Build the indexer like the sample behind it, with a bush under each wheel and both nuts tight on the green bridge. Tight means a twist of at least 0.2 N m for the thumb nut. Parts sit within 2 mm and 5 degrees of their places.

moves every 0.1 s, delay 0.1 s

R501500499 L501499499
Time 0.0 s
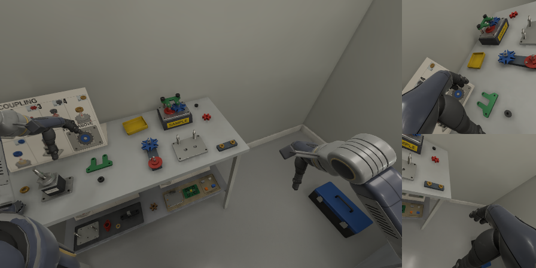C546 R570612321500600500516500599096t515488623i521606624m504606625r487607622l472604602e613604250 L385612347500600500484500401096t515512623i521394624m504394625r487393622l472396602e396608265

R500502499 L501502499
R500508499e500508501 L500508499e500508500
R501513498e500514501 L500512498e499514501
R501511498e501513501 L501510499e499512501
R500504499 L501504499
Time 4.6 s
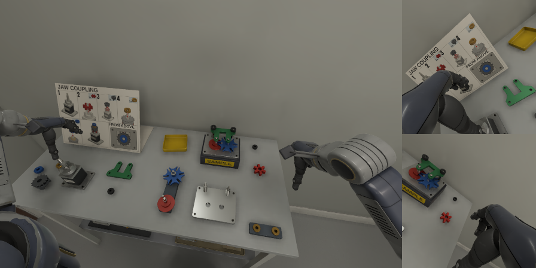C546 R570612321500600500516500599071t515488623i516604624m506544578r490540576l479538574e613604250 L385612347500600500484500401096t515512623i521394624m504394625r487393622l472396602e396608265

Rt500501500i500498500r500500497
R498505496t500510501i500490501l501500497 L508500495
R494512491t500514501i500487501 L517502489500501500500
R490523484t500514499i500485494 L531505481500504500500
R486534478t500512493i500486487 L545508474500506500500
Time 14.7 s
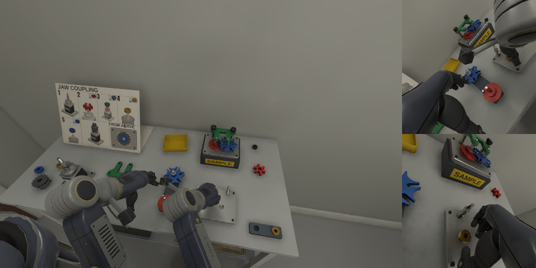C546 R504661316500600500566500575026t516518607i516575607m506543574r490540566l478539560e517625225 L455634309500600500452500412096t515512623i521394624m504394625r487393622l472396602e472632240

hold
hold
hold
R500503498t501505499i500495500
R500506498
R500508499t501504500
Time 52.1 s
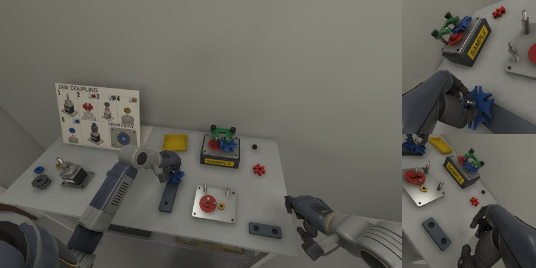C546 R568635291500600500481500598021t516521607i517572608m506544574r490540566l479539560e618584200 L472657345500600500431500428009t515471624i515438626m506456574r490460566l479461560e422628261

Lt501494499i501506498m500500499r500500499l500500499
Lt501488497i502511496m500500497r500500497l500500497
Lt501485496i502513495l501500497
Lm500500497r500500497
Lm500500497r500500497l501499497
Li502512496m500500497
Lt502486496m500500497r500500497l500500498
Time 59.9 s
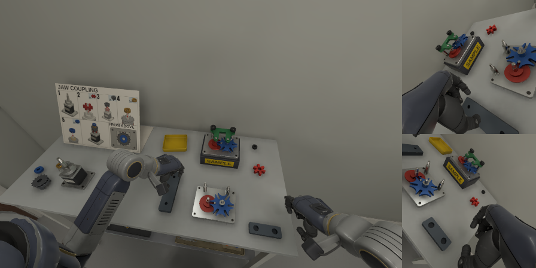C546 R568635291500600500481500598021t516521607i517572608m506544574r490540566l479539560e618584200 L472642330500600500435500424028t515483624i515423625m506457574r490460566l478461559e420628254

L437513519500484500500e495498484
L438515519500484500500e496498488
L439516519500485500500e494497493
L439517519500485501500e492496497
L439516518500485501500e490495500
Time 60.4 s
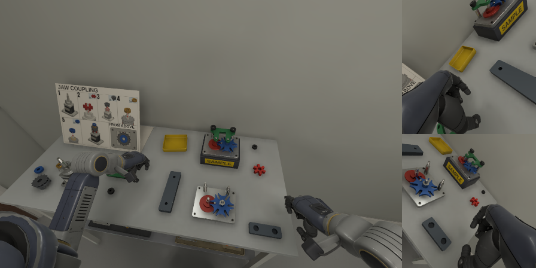C546 R568635291500600500481500598021t516521607i517572608m506544574r490540566l479539560e618584200 L438650341501600500460500409028t515483624i515423625m506457574r490460566l478461559e416627247

L440516518501485501500e489494503
L444516517501486500500e489493505
L459516512500489500500e493496505
L476516507500493501500
L490510503501497501500
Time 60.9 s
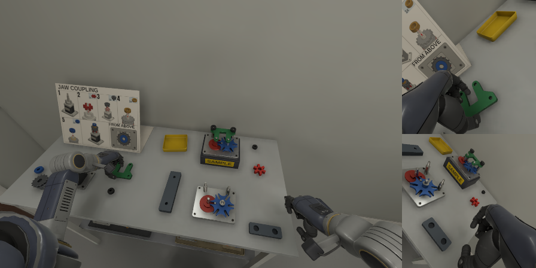C546 R568635291500600500481500598021t516521607i517572608m506544574r490540566l479539560e619584200 L411659349501600499483499402028t515483624i515423625m506457574r490460566l478461559e411623249

hold
hold
hold
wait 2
L501500499
hold
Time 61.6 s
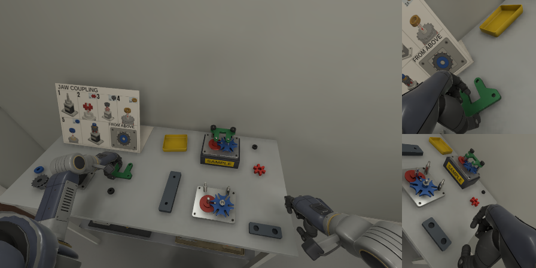C546 R568635291500600500481500598021t516521607i517572608m506544574r490540566l479539560e619584200 L409661350500600500484500401028t515483624i515423625m506457574r490460566l478461559e411624249

L501499499
hold
hold
hold
L500504499t500495500i500505500
L500508499
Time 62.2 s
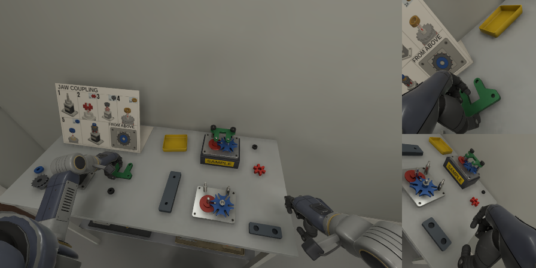C546 R568635291500600500481500598021t516521607i517572608m506544574r490540566l479539560e619584200 L410661350500600500484500401028t515483624i515423625m506457574r490460566l478461559e411624249

L500511499i500505500
L500511499t500497500i500505500
L500508499t500497500i500505500
L500504499i500505500
L500502499t500497500i500505500
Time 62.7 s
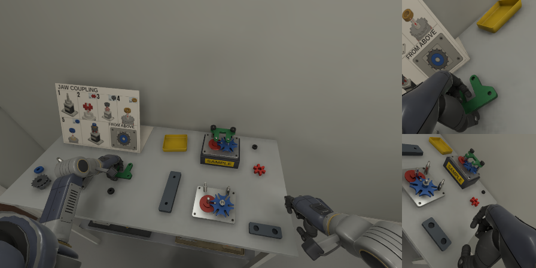C546 R568635291500600500481500598021t516521607i517572608m506544574r490540566l479539560e619584200 L410666350500600500484500401018t515477624i515431625m506457574r490460566l478461559e413625248

Lt500497500i500505500
Lt500497501i500506500
Lt500497501i501506500
Lt500496500i501507500
L500501499t500499500
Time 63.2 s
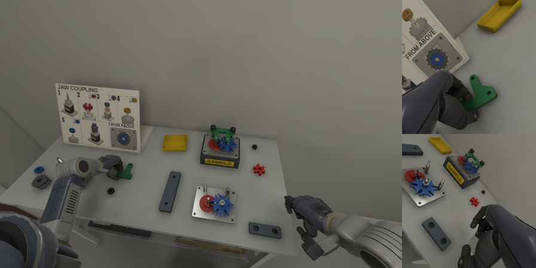C546 R568635291500600500481500598021t516521607i517572608m506544574r490540566l479539560e618584200 L410666350500600501484501401012t515473625i515437626m506457574r490460566l478461559e413625248

Lt500492498i501508497m500500499
Lt501486496i502514495m500500497r500500497l500500497
Lt502480494i503518493l501500497
Lm500500497r500500497
Li503518493m500500497r500500497l501499498
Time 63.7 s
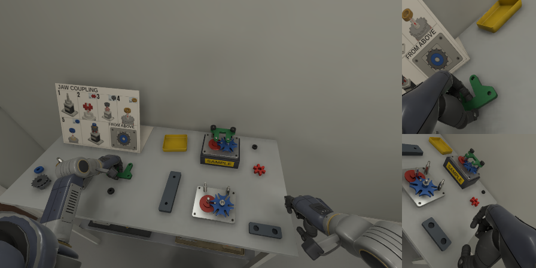C546 R568635291500600500481500598021t516521607i517572608m506544574r490540566l479539560e619584200 L410666350500600501484501401009t515471624i516439626m506456571r490460563l479461557e413625248

Lm500500497l501499498
L500499498m500500497r500500497l500500498
L501490498499503500500m500500497r500499497l500500498
L504480498500509500500
L515476497500519500500m500500497r500499497l500499498
L527479494500528500500e481487507
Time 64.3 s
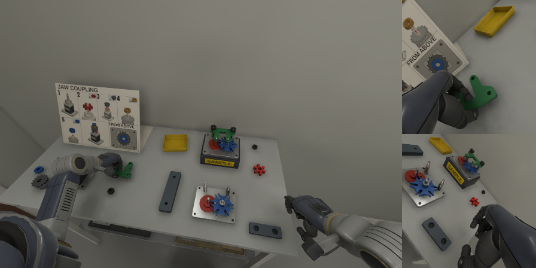C546 R568635291500600500481500598021t516521607i517572608m506544574r490540566l479539560e619584200 L411661349500600500475500403009t515471624i515439626m507456567r490459558l479460553e411624249

L535483492500532500500m500500497r500499498l500499498e483487509
L538487491500533499500e487489512
L539489491500533499500e489490516
L539489492500532500500m500499499r499499499l500499500e490489520
L539489492500532500500e491489524
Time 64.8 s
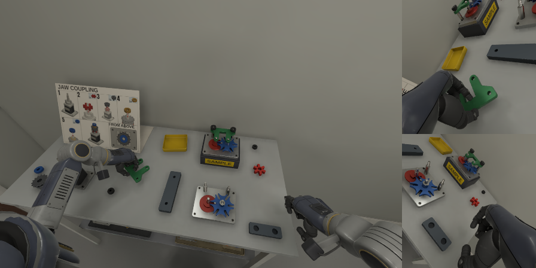C546 R568635291500600500481500598021t516521607i517572608m506544574r490540566l479539560e619584200 L431654345500600500424500435009t515471624i515439626m507456563r490458556l478459551e403617255

L539489491500533499500e493488527
L538489491500533499500e496488529
L538489491500532499500e499487532
L538489491500532499500
L539489491500532500500
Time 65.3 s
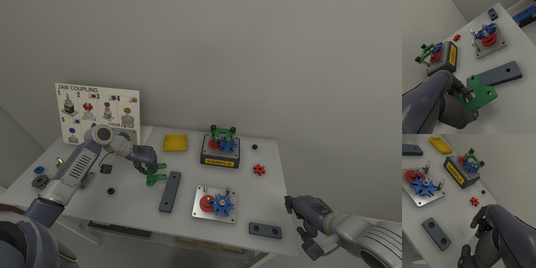C546 R568635291500600500481500598021t516521607i517572608m506544574r490540566l479539560e619584200 L452648341500600500400500491009t515471624i515439626m507455563r489457556l478458551e400611269

L539490492500532500500
L539492491500532500500
L538493491500532500500e519485539
L539494491500532499500e523484540
L539495491500532499500e529485539
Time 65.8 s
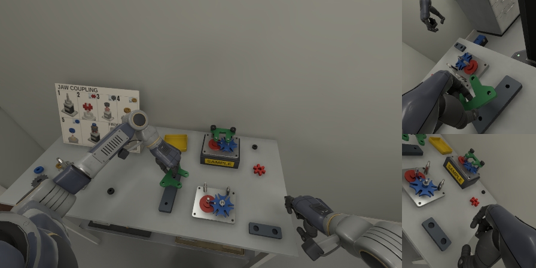C546 R568635291500600500481500598021t516521607i517572608m506544574r490540566l479539560e618584200 L473644337500600500413500550009t515471624i515439626m507455563r489457556l478458551e407604290

L539496491500532500500e535486536
L539497491500532500500e540485534
L540498491500532500500e544485531
L540499491500532500500e548485527
L539498491500532499500e552484523
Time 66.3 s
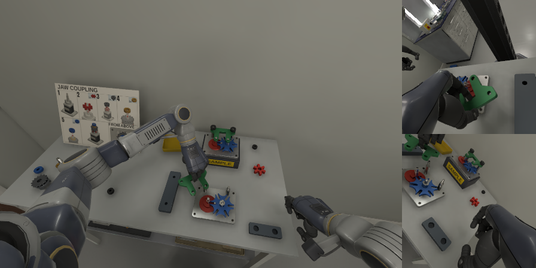C546 R568634291500600500481500598021t516521607i517572608m506544574r490540566l479539560e618584200 L495643332500600500458500591009t515471624i515439626m507455563r489457556l478458551e426595309

L539498491500532499500e555484517
L537500491501531500500e556484512
L530505492501525500500
L520508494500517500500
L509506497500509500500
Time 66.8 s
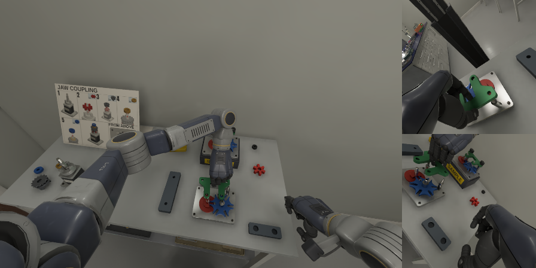C546 R568635291500600500481500598021t516521607i517572608m506544574r490540566l479539560e618584200 L514644328500600500511500599009t515471624i515439626m507455563r489457556l478458551e454588317

hold
hold
hold
hold
hold
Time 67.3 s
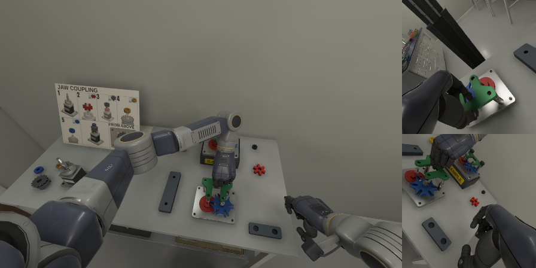C546 R568635291500600500481500598021t516521607i517572608m506544574r490540566l479539560e618584200 L516645328500600500516500599009t515471624i515439626m507455563r489457556l478458551e459588317

hold
hold
L498500499
hold
hold
hold
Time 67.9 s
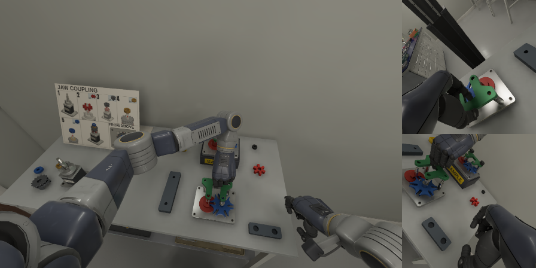C546 R568635291500600500481500598021t516521607i517572608m506544574r490540566l479539560e618584200 L515646328500600500515500599009t515471624i515439626m507455563r489457556l478458551e458588317

hold
L499501498499500499500
L498503498498501499500
L498504499
L499504499500500500500
L499504499
L499504499
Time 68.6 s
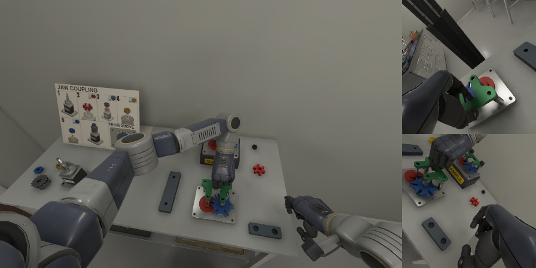C546 R568635291500600500481500598021t516521607i517572608m506544574r490540566l479539560e618584200 L515648328501600498516502599009t515471624i515439626m507455563r489457556l478458551e459589317

L499504499
L499504499
L499504499
L499504499
L499504499
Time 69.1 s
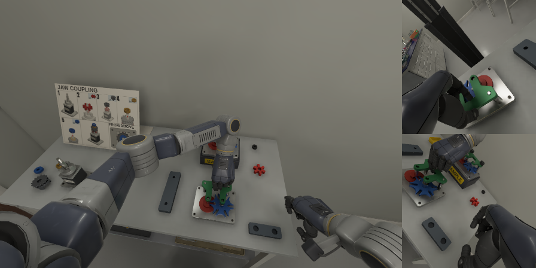C546 R568635291500600500481500598021t516521607i517572608m506544574r490540566l479539560e618584200 L515650328501600498516501599009t515471624i515439626m507455563r489457556l478458551e459590316

L499504499
L499504499
hold
hold
L499500499
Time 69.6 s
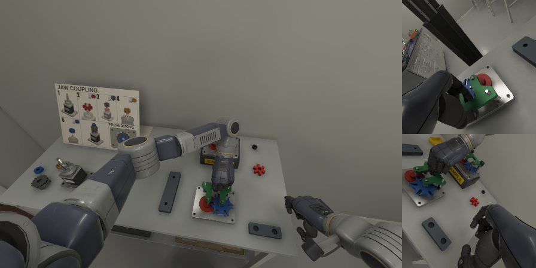C546 R568635291500600500481500598021t516521607i517572608m506544574r490540566l479539560e618584200 L516653328501600498516501599009t515471624i515439626m507455563r489457556l478458551e460591316

hold
hold
Lt501490498i502509498
Lt500499500i500500501
Lt500502500i500499500
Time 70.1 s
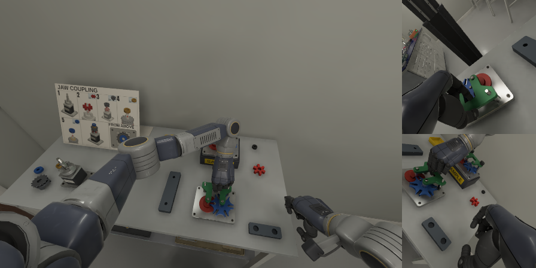C546 R568635291500600500481500598021t516521607i517572608m506544574r490540566l479539560e618584200 L516653328501600499516501599010t515472625i516438626m507455563r489457556l478458551e460591316

Lt500503500i499498499
Lt500504500i499497499
Lt500507499i499491499m500500502r500501502l500501501
Lt500504500i500492500m500503504r501503503l501502505
Lt500501500i500495500m500500505r500502506l500501503
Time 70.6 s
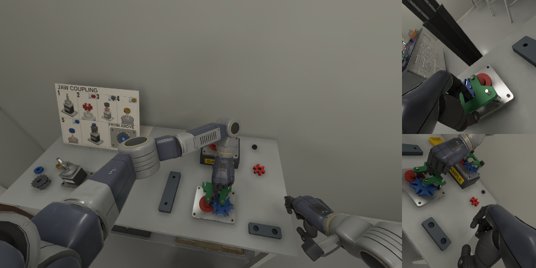C546 R568635291500600500481500598021t516521607i517572608m506544574r490540566l479539560e618584200 L516653328501600498516501599020t515478624i515431625m507455564r490458557l478458552e460591316

Lm500500506r500501504l501502505
Lm500500506l501501504
L498497499m500500505r500500502
L498494499r500500502
L499488499m499500502r500500502l500500502
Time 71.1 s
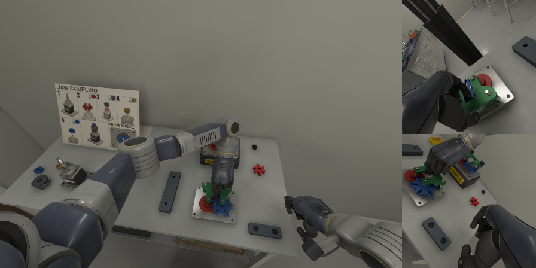C546 R568635291500600500481500598021t516521607i517572608m506544574r490540566l479539560e618584200 L515652328501600499516501599020t515478625i515428625m507457573r490460563l479461558e460591316

L499481499r500500502
L499479499r500500502
L498481499r500500502e498490505
L499486499
hold
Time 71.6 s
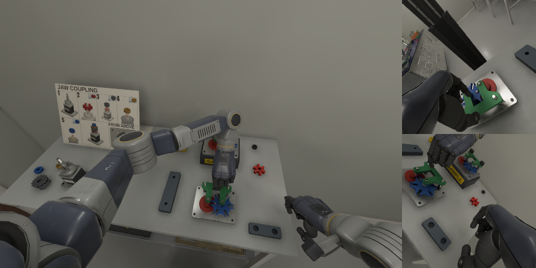C546 R568635291500600500481500598021t516521607i517572608m506544574r490540566l479539560e618584200 L515643328501600499516501599020t515478625i515428625m506457574r490460566l478461560e458587317

hold
hold
Lt500501500i500499500
Lt500508501i500490501
Lt499520501i499478501
Lt500528499i500472499
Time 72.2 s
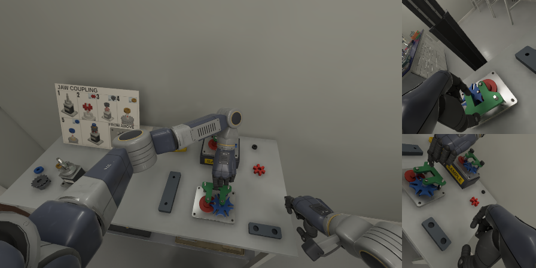C546 R568635291500600500481500598021t516521607i517572608m506544574r490540566l479539560e618584200 L516642328501600498516501599028t515483625i515422626m506457574r490460566l478461560e458586318

Lt500526497i500477497
Li501488497
hold
hold
hold
L497499499t500498501i500501500
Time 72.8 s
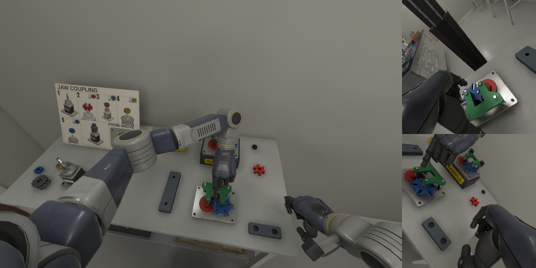C546 R568635291500600500481500598021t516521607i517572608m506544574r490540566l479539560e618584200 L516642328501600498516501599070t515512623i515397625m506457574r490460566l478461560e458586318

L488500499500496500500t500485502i500509501
L477501500500491500500t500483499i500512500e472502501
L466501500500482500500i500507499e454502499
L459501500500473500500t501492493i500503497e442509492
L457502500500468500500t501490487i500507488e439515483
